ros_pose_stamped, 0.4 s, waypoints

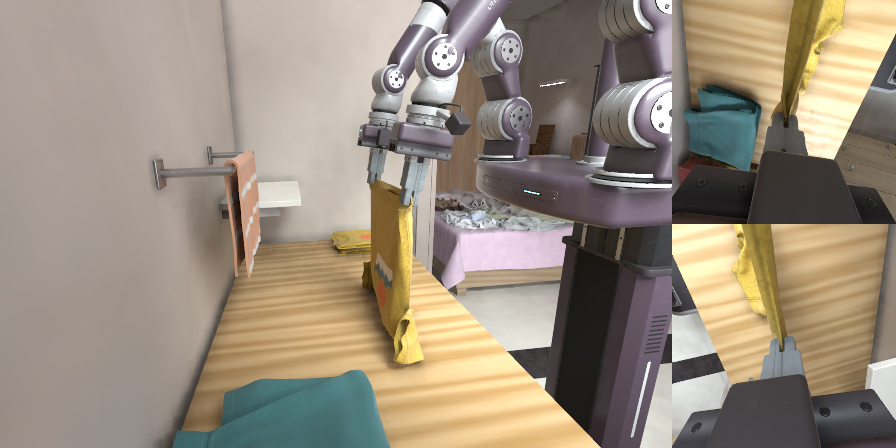R 424 -123 1087, 17 3 -99, 99 0 17, 3. L 423 120 1088, 18 -4 -98, -98 0 -18, 3. Base. Camera 636 711 1212, -13 -96 -26, -99 15 -3
right_pose: {position: {x: 0.4240, y: -0.1234, z: 1.0868}, orientation: {x: 0.704, y: 0.705, z: 0.071, w: 0.047}}
right_gripper: {position: 0.0035}
left_pose: {position: {x: 0.4231, y: 0.1195, z: 1.0879}, orientation: {x: -0.703, y: 0.706, z: -0.077, w: 0.049}}
left_gripper: {position: 0.0032}
base: {forward: 0.0000, left: 0.0000, turn_left: 0.000}

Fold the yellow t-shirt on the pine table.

right_pose: {position: {x: 0.3998, y: -0.1231, z: 1.1374}, orientation: {x: 0.702, y: 0.705, z: 0.088, w: 0.057}}
right_gripper: {position: 0.0000}
left_pose: {position: {x: 0.3986, y: 0.1192, z: 1.1377}, orientation: {x: -0.702, y: 0.704, z: -0.092, w: 0.058}}
left_gripper: {position: 0.0025}
base: {forward: 0.0000, left: -0.0002, turn_left: 0.000}
